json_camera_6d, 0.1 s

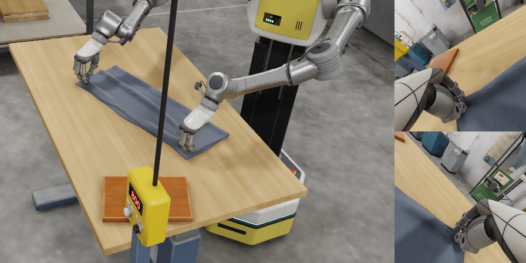R -427 -206 2063, -18 83 53, -64 32 -70, 0, tips 19 50 131, 26 63 136, 7 59 135, -11 54 131. L -32 45 1808, -13 80 58, 65 -38 66, 0, tips 18 -48 132, 25 -62 136, 6 -59 135, -11 -53 131. Camera 1143, 13 -80 -59
{"right": {"position": [-0.427, -0.206, 2.063], "rotation": [0.751, 0.464, -0.470, -0.636, 0.315, -0.704], "gripper": 0.000, "thumb": [0.019, 0.050, 0.131], "index": [0.026, 0.063, 0.136], "middle": [0.007, 0.059, 0.135], "ring": [-0.011, 0.054, 0.131]}, "left": {"position": [-0.032, 0.045, 1.808], "rotation": [-0.751, -0.462, 0.472, 0.648, -0.380, 0.660], "gripper": 0.000, "thumb": [0.018, -0.048, 0.132], "index": [0.025, -0.062, 0.136], "middle": [0.006, -0.059, 0.135], "ring": [-0.011, -0.053, 0.131]}}

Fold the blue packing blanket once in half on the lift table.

{"right": {"position": [-0.430, -0.204, 2.061], "rotation": [0.751, 0.464, -0.470, -0.636, 0.316, -0.705], "gripper": 0.000, "thumb": [0.023, 0.084, 0.109], "index": [0.020, 0.035, 0.123], "middle": [0.006, 0.045, 0.128], "ring": [-0.011, 0.054, 0.131]}, "left": {"position": [-0.034, 0.047, 1.807], "rotation": [-0.751, -0.462, 0.472, 0.648, -0.380, 0.660], "gripper": 0.000, "thumb": [0.023, -0.084, 0.110], "index": [0.020, -0.033, 0.122], "middle": [0.006, -0.046, 0.129], "ring": [-0.011, -0.054, 0.131]}}
